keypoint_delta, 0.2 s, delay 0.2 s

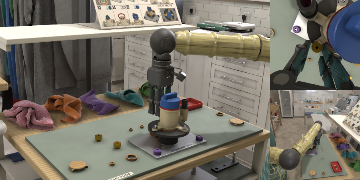R 98 425 1162, 0 100 0, -66 0 -76, 32. Camera 533, 1 30 95, 100 -3 0

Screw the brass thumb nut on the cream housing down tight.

R499500500488500489511500511
